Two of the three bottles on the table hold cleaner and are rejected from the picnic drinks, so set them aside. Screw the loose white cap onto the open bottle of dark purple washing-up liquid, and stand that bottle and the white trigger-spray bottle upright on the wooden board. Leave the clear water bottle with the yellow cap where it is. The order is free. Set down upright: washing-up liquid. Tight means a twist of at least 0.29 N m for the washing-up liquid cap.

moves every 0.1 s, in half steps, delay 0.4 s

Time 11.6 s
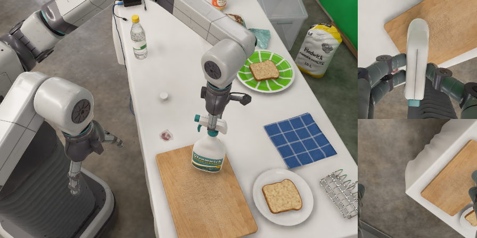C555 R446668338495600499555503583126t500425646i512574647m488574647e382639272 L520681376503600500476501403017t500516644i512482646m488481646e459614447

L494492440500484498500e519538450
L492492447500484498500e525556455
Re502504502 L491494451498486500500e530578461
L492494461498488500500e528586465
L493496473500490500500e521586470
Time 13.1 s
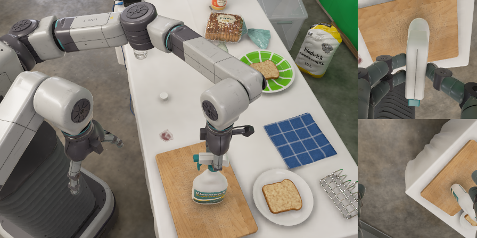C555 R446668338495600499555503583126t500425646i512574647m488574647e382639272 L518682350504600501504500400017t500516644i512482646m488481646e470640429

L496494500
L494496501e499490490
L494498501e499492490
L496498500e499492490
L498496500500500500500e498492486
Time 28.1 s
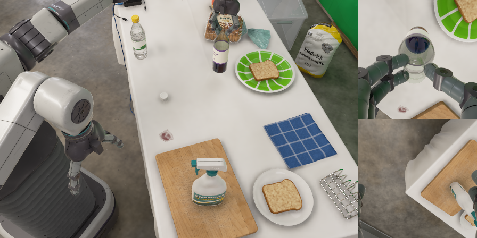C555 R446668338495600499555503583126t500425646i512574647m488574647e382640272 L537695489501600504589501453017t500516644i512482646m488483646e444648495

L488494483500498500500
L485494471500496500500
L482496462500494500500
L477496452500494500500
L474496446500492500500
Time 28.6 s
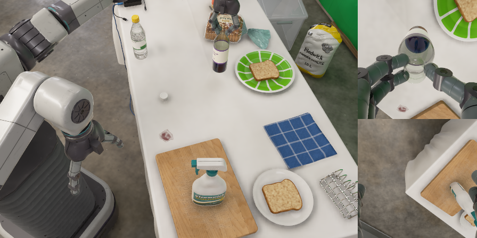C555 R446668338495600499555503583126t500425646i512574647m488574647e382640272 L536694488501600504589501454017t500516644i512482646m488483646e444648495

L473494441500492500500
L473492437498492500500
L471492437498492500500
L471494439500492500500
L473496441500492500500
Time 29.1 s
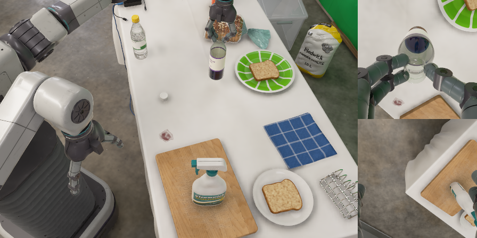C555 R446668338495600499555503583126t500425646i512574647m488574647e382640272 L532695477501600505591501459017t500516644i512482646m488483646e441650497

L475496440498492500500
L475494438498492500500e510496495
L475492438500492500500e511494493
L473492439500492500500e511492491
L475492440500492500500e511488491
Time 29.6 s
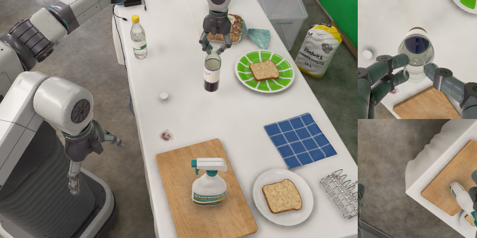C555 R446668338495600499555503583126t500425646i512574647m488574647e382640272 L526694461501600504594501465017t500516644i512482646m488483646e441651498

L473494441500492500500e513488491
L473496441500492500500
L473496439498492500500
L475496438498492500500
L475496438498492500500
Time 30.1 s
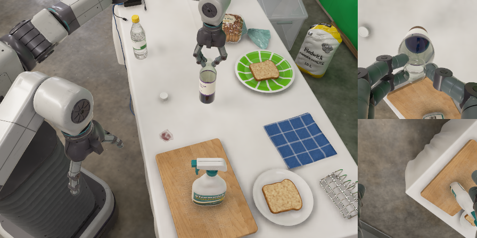C555 R446668338495600499556503583126t500425646i512574647m488574647e382640272 L521694446501600505596501472017t500516644i512482646m488483646e442650497

L473496439500492500500
L473494441500492500500
L474494443500492500500
L473494441500492500500e521486476
L473492441498492500500
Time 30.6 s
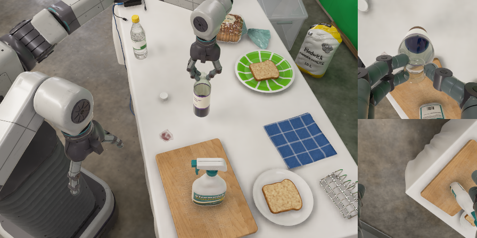C555 R446668338495600499555503583126t500425646i512574647m488574647e382640272 L515694430500600504598501479017t500516644i512482646m488483646e445647493

L473492439498492500500
L475494440500492500500
L475496438500492500500
L475496436500492500500
L475494440500492500500
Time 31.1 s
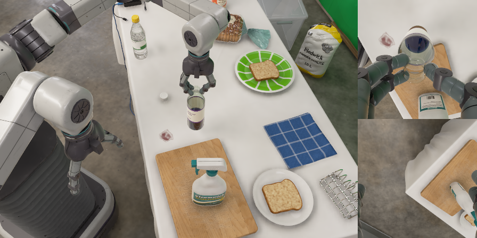C555 R446668338495600499555503583126t500425646i512574647m488574647e382640272 L509694415500600504599501486017t500516644i512482646m488483646e449643488

L475494440498492498500e522484461
L476496442498492498500e522490461
L476500442498492500500
L476506442500492500500
L478508442500492500500
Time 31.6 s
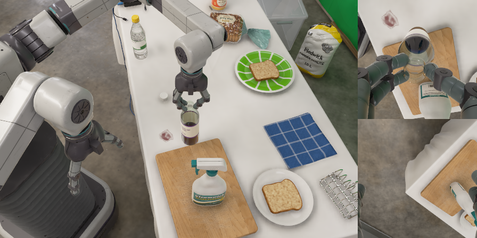C555 R446668338495600499555503583126t500425646i512574647m488574647e382640272 L503694399499600505600501494017t500516644i512482646m488483646e454637480

L480512448500494500500
L482514460500494500500
L485512471
L488508481498496500500
hold
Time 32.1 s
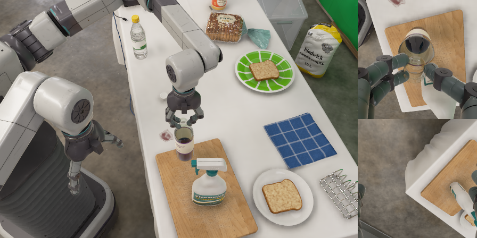C555 R446668338495600499555503583126t500425646i512574647m488574647e382640272 L498696384499600504600501501017t500516644i512482646m488483646e459634471

L496498496
hold
hold
hold
hold
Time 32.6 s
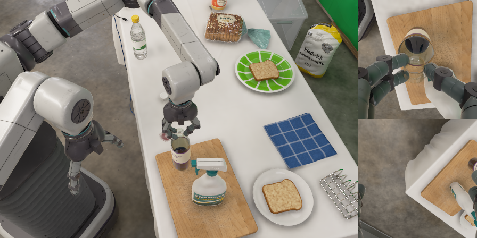C555 R446668338495600499555503583126t500425646i512574647m488574647e382640272 L496699379499600504600501504017t500516644i512482646m488483646e461633466

L496496500
L496498500
L496498498
L496500498
L496500498502500498500
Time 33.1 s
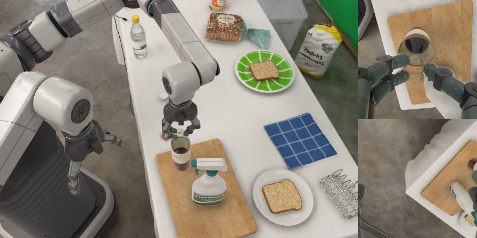C555 R446668338495600499555503583126t500425646i512574647m488574647e382640272 L496699379499600503600501504017t500516644i512482646m488483646e461633466

L496502500
L498500500
L498500500e504510500
L498500500
L496500500
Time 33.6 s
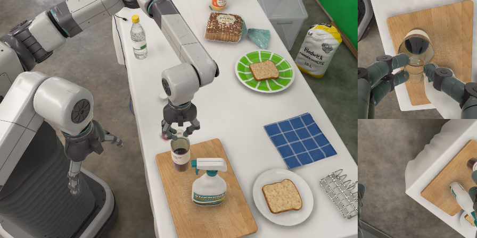C555 R446668338495600499555503583126t500425646i512574647m488574647e382640272 L496700378499600504600500504017t500516644i512482646m488483646e461633466

L496500498
L496500498
L498500498
L498500500
L496502500
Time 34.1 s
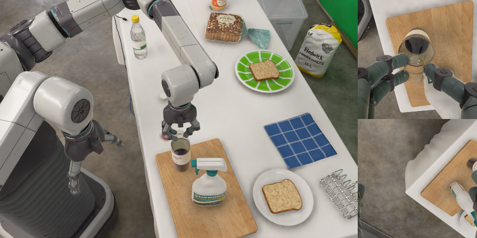C555 R446668338495600499555503583126t500425646i512574647m488574647e382640272 L496702379500600504600500504017t500516644i512482646m488483646e461634466

L498496500
hold
L498496498
hold
hold
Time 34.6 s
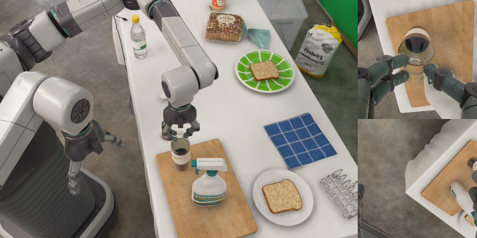C555 R446668338495600499556503583126t500425646i512574647m488574647e382640272 L496702379500600504600500504017t500516644i512482645m488483646e461634466

hold
hold
L498498500t500486494i500513496m500512496
L498498500498500502500t500495498i500504499m500504499
Lt500501500i500499500m500499500
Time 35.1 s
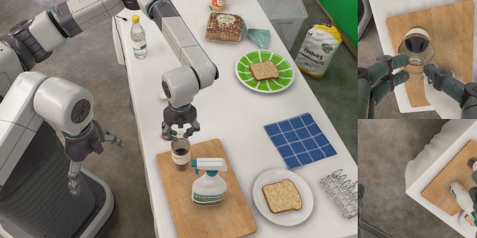C555 R446668338495600499555503583126t500425646i512574647m488574647e382640272 L496702378500600504600500504017t500516644i512482645m488483646e461634466

L496498500500500500500t500501500i500499500m500499500
Lt500501500i500498500m500498500
Lt500502500i500498500m500498500
Lt500502500i500497500m500497500
Lt500502500
Li500499500
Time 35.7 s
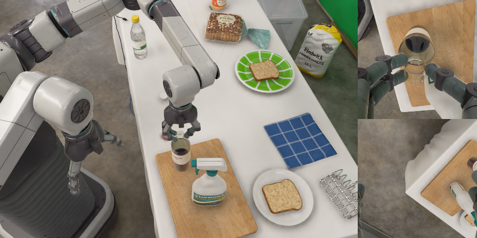C555 R446668338495600499555503583126t500425646i512574647m488574647e382640272 L496702379499600503600501504021t500518644i512480646m488481646e461634466

Li500501500
Lt500502500i500499500m500498500
Lt500509500i500492500m500492500
Lt500515501i500486501m500486501
Lt500514501i500486501m500486501
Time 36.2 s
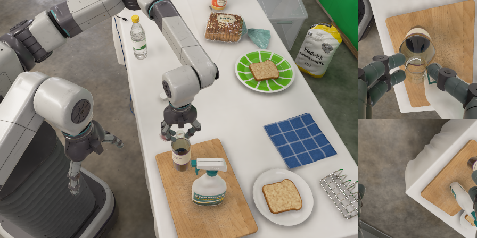C555 R446668338495600499556503583126t500425646i512574647m488574647e382640272 L496703379499600504600501504026t500521644i512477646m488478646e461634466

Lt500510500m500490500
Lt500505500
hold
hold
hold
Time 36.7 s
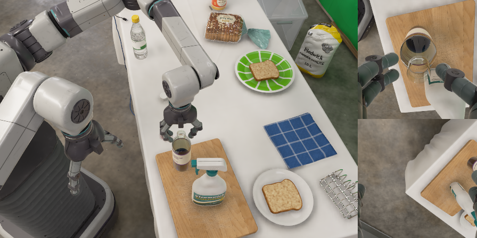C555 R446668338495600499555503583126t500425646i512574647m488574647e382640272 L496703379499600504600501504050t500534645i512467647m488467647e461634466

hold
L498488500
L498478500500498500500
L498464500
L498456502500496500500
L496448504500494500500
L493446513500492500500
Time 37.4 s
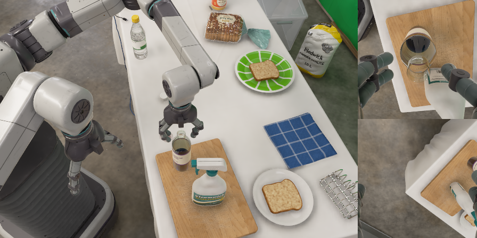C555 R446668338495600499555503583126t500425646i512574647m488574647e382640272 L496702379499600504600501504059t500538645i512463647m488462647e461634466

L491458529500488500500
L487476546502484500500
L484492558502482500500e481522548
L483498564500480500500
L483502566500478500500
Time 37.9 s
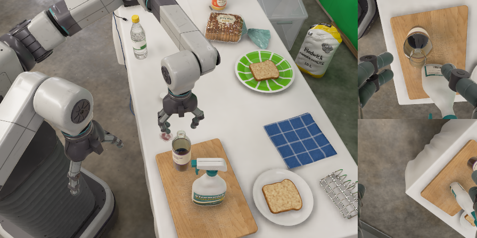C555 R446668338495600499555503583126t500425646i512574647m488574647e382640272 L496690380499600503600501509059t500538645i512463647m488462647e460631468

L483504566500478500500
L482514560502478500500
L482524558502478502500t500501500i500499500
L484530556502478500500
L484534556500478500500
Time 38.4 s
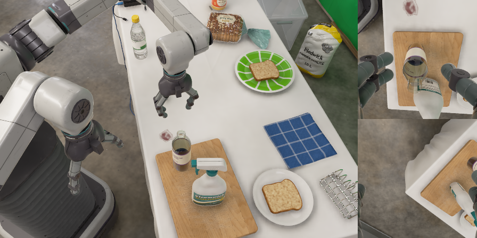C555 R446668338495600499555503583126t500425646i512574647m488574647e382640272 L493690396498600503596501526059t500538645i512463647m488462647e453636481

L484538556500476500500
L484536556500476500500
L484534556500476500500
L482536556502478500500
L484536554502478500500
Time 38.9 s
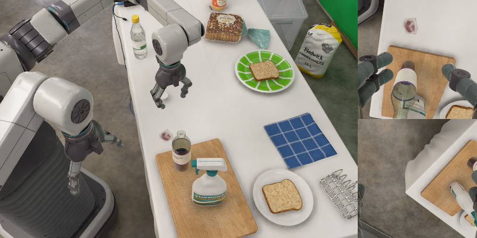C555 R446668338495600499555503583126t500425646i512574647m488574647e382640272 L489697411498600503589501545060t500539645i512462647m488462647e445646493

L486536554500476500500t500501500i500499500m500499500
L488536556500476500500e456538525
L486538556500478500500e452538523
L484536554502478500500
L484534552502476500500i500499500m500499500
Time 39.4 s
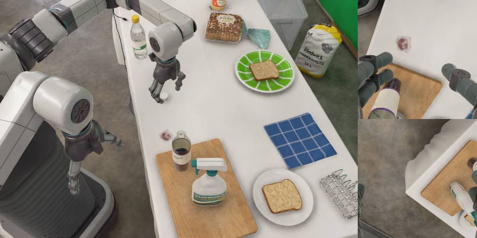C555 R446668338495600499555503583126t500425646i512574647m488574647e382640272 L486707425497600502578501562060t500539645i512462647m488462647e435659503

L486534554502476500500
L486536554500476500500
L484536554500478500500
L484536554500478500500t500501500
L485536550500480500500
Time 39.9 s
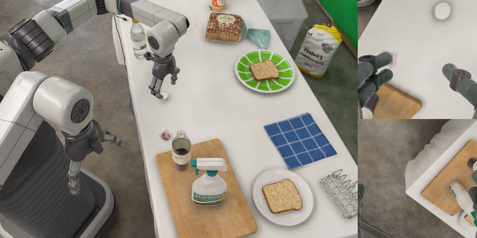C555 R446668338495600499555503583126t500425646i512574647m488574647e382640272 L483717439497600502564501577062t500540645i512461647m488461646e421671509

L489538543500482500500
L490548535502484500500
L491554527502488500500e478502504
L492552521500492500500e484504502
L492542515500494500500e488504501
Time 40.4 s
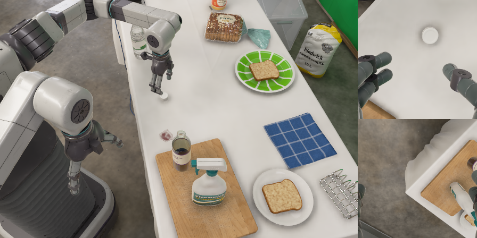C555 R446668338495600499555503583126t500425646i512574647m488574647e382640272 L480728452496600501548501588062t500541645i512461647m488461646e408680511

L493532511
L495520509500496500500
L497510506
hold
hold
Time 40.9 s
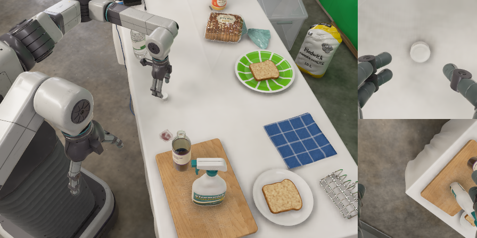C555 R446668338495600499556503583126t500425646i512574647m488574647e382640272 L479741458496600501540501592063t500541645i512461647m488461646e401683512

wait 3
L500496498
hold
hold
L498496500
hold
hold
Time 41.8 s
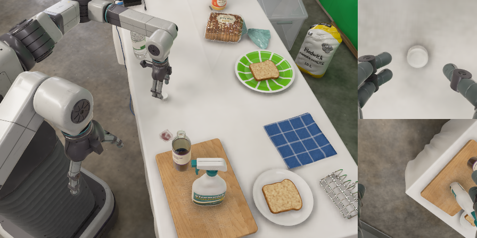C555 R446668338495600499555503583126t500425646i512574647m488574647e382640272 L478743460495600500539501592063t500541645i512461647m488461646e400683512

L498500498
L498504498
L500508500t500496500i500503500m500503500
L500512500t500498500i500502500m500502500
L498518500t500494500i500504500m500504500
L498520502502500498500t500486498i500511498m500511499
L498522502t500498500i500502500m500501500
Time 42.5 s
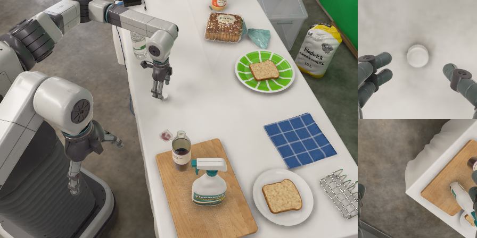C555 R446668338495600499555503583126t500425646i512574647m488574647e382640272 L479744459495600501539501592063t500541645i512461647m488461646e400683512

L498522502t500492499i500508499m500508499
L500520500t500504501i500498501m500499501
L498516500t500502501i500500501
L498510500
L498506500i500499500m500499500
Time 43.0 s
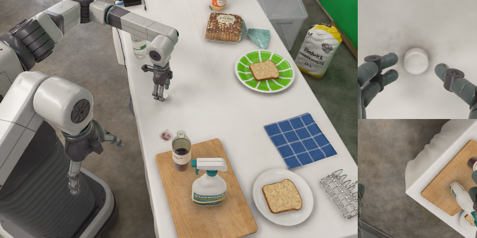C555 R446668338495600499555503583126t500425646i512574647m488574647e382640272 L479750460496600501539500592046t500531645i512468646m488468646e400683512

hold
hold
hold
Lt500497500i500502500m500502500
Lt500489497i500508498m500508498
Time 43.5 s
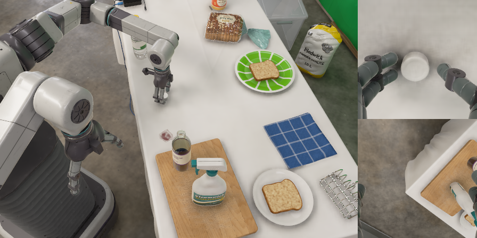C555 R446668338495600499555503583126t500425646i512574647m488574647e382640272 L479754460496600501539500592049t500533646i512468647m488468647e401684512

Lt500498500i500502500m500502500
Lt500489497i500509498m500509498
Lt500500501i500500501m500500501
Lt500496500i500503500m500503500
Lt500488497i500510498m500510498
Lt500498500i500502500m500502500
Lt500492498i500507499m500507499
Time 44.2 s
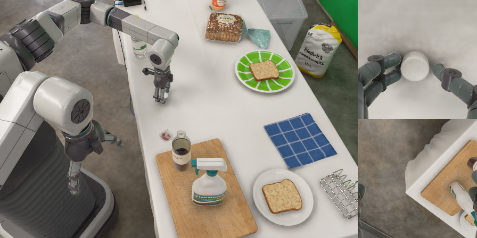C555 R446668338495600499555503583126t500425646i512574647m488574647e382640272 L480754460496600501539500592034t500525644i512474646m488474646e401684512

Lt500482493i500515496m500514496
Lt500472487i500523492m500522492
hold
Lt500473487i500524491m500523491
hold
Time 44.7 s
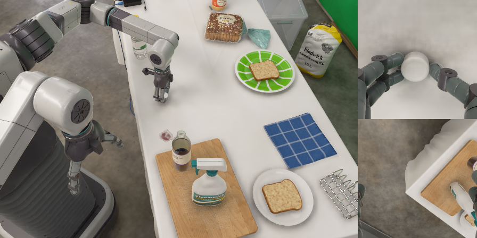C555 R446668338495600499555503583126t500425646i512574647m488574647e382640272 L480754460496600501539500592028t500521644i512477646m488477646e401684512

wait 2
R498500500502504500500e498498498 L498490500
R498504502506506499500t500501500i500499500m500499500e493492495 L498482498
R500508504510510499500i500499500m500499500e489486491 L498474498
R501510506514514498500e485484488 L498466498500498500500
R503514508518520498500e486502483 L498458498
R503518510520522496500e490518483 L500452496
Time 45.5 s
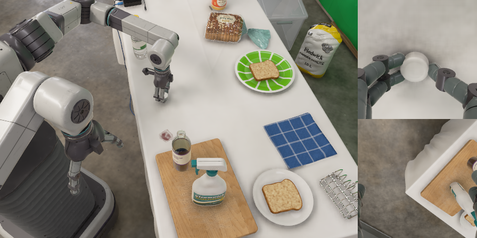C555 R446668338495600500556503583126t500425646i512574647m488574647e382640272 L480753460496600501539500592025t500520644i512478646m488478646e401684512

R505522510520522498500t500501500e492528483 L499450494500498500500
R505520510522522498500 L499448490
R503520512522524498500t500504501i500497501m500497501 L498452486500496500500
R504520514522524496500t500501500i500498500m500498500 L500454482500496500500
R504520514522524496500t500504501i500497501m500497501 L501454476500494500500
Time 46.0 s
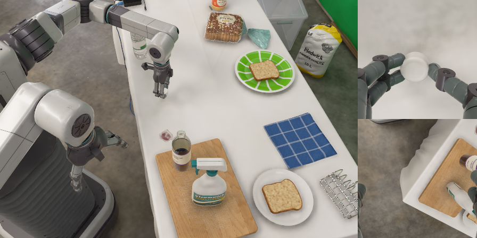C555 R447672341498599513567492574126t500426646i512573647m488573647e378639268 L480745460496600501538500593025t500520644i512478646m488478646e401683512

R505520511522524498500t500500499i500500499m500500499 L503456472500494500500
R505520513522524498500t500503501i500498501m500498501 L505458469500494500500
R504522514522522498500t500499499i500500499m500500499 L506462467500494500500
R502522514520522496500 L504462465500492500500
R501520512522524498500t500499499i500500499m500500499 L504462465500492500500
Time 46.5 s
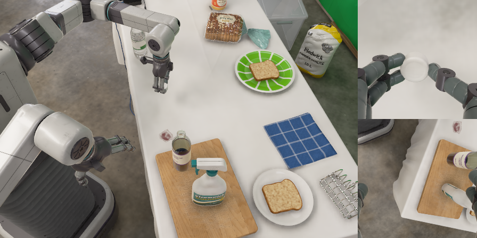C555 R450677345504595531580478556124t500429646i512570647m488570647e375646263 L480733456496600501535501594025t500520644i512478646m488478646e404682512

R503520510522524498500t500503501i500498501m500498501 L504460465500492500500
R503522510522524498500t500501500i500499500m500499500 L506460465498494500500
R503524512520524496500e480528486 L506462465498494500500
R504522514522524496500 L504462467500494500500
R504522514522524496500t500503501i500498501m500498501 L503462468500492500500
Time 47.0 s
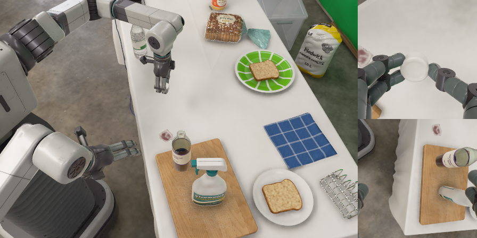C555 R453682349514588546589469533122t500430646i512569647m488569647e371655258 L482724447496600501529500596025t500520644i512478646m488478646e412679510

R504526514522524498500t500501500i500499500m500499500 L502462466500492500500
R504524514522524498500t500504501i500497501m500497501 L502462466500492500500
R504522514522522498500t500500499i500500499m500500499 L504460467500494500500
R502524514522522496500t500504501i500498501m500498501 L503462468500494500500
R504524516522524496500t500499499i500500499m500500499 L504460465500494500500
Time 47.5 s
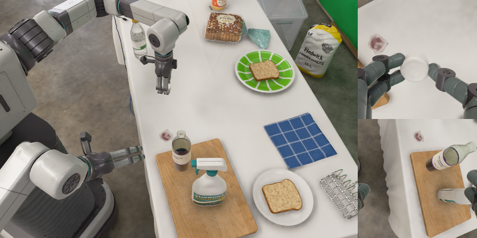C555 R455688352527578557592463507120t500431646i512568647m488568647e366663255 L484715439496600500523501597025t500520644i512478646m488478646e421673508

R504522514520524498500t500503501i500498501m500498501 L504462465500492500500
R504522514520524498500t500499499i500500499m500500499 L506460465500492500500
R504522514522524496500t500502500i500499500m500499500 L504462467500494498500
R502522514522524496500t500506501i500496501m500496501 L502460466498494498500
R502522514522524496500t500501500i500499500m500499500 L502460466498492500500
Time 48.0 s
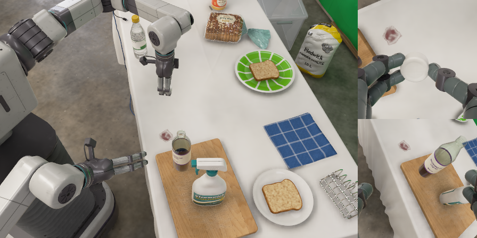C555 R457693355540567563591462483114t500434646i512566647m488566647e361673253 L486707431496600500517501598025t500520644i512478646m488478646e430665505

R504520514522522498500t500498499i500500499m500500499 L504460467500492500500
R504522516522524498500t500499500i500500499m500500499e482566524 L504460465500494500500
R504522514522524496500t500498499 L504460463500494500500
R504520514520524496500 L504462465500492500500
R504520514522524498500t500500499 L506464465500492500500
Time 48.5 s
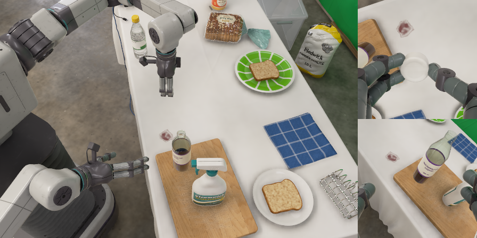C555 R460699359556553564583466456108t500438647i512563648m488563648e356687255 L488697422496600499510501599025t500520644i512478646m488478646e437656501

R504520516522524496500 L506468463500494500500e525468473
R504524516522524496500t500501500 L506472461500494498500
R504522516520524496500i500499500m500499500 L506476459500494498500
R504522516522524498500i500501500m500501500 L507476457498492500500
R504522516522524496500t500504501i500497500m500497500 L505482457498492500500
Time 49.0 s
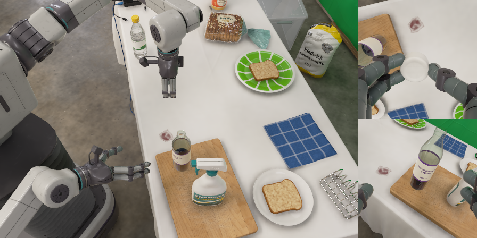C555 R462704362570540560571475434110t500435645i512563647m488563647e351705264 L490688413496600500504501600025t500520644i512478646m488478646e444645494

R506524517522524496500t500501500i500499500m500499500 L507488455500494500500
R506522517520524496500t500505501i500496501m500496501 L507490453500494500500
R508522515520524498500t500500499i500499500m500499500e468548590 L507490449500494500500
R514522515518520498500t500503501i500497501m500497501e477536581 L507490449500494498500
R522520516514516498500t500499499i500500499m500500499e490526576 L507490451500494498500
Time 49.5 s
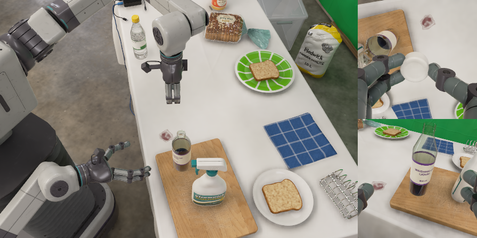C555 R464710365582528550555488417109t500437645i512563647m488563647e342725281 L492682402496600499498501600025t500520644i512478646m488478646e449637487

R532522519510512497500t500503501i500497500m500497500e507518566 L509490453500494500500
R542522520t500510501i500493501m500493501e520508556 L509490451498494500500
R544520517t500501500i500499500m500499500e528500539 L505492457498494500500
R538514514t500505500i500496500m500496500e529496527 L504492465500494498500
R527512511t500495499i500503499m500503499e526496517 L501494474
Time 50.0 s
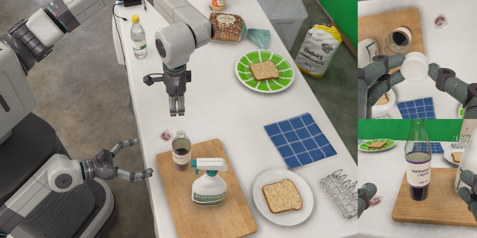C555 R468716368590519538539501408102t500440646i512559647m488559647e335736302 L495681390496600499493501600025t500520644i512478646m488478646e455630476

R519506506i500502499m500502499e519496512 L498494482
R510500503e513496507 L497496490
Re508498503
L498496498500498500500
L498496500
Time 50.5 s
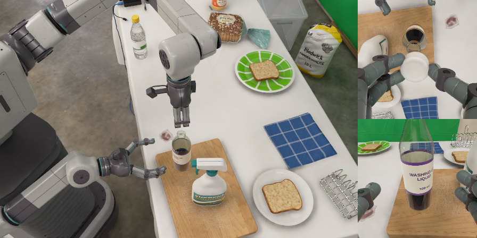C555 R479722372592518536536502407093t500445646i512555647m488555647e341737312 L497679380496600499488501599025t500520644i512478646m488478646e458626467

hold
hold
R498498500
hold
L496498500
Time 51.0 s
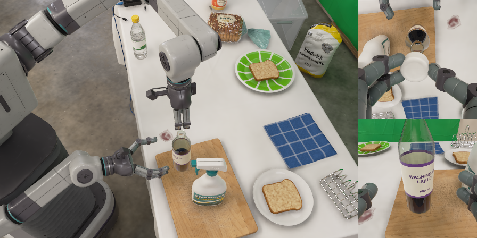C555 R480722373592518536536502407099t500441646i512558646m488558646e342736313 L497679379496600499487501599025t500520644i512478646m488478646e458625466

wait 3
R502498500
R506498501t500502500i500499500m500499500
R513498505
R517498508502502500500t500503500i500497500m500497500
R525502509t500506501i500496501m500496501
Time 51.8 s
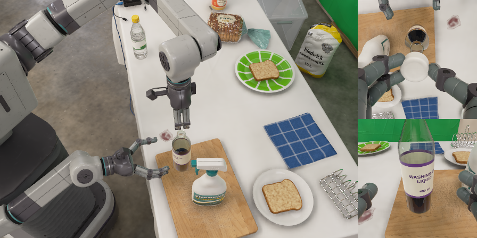C555 R480722373592518536536502407100t500441646i512558646m488558646e342736313 L497679379496600499487501599025t500520644i512478646m488478646e458625466

R529502511t500501500i500497500m500497500
R531504511t500501500i500497500m500497500e533486508
R531502511t500509500i500491500m500491500e535486508 L496496498
R531502511t500502500i500497500m500497500e534486514
R531502511t500502500i500497500m500497500e530488519
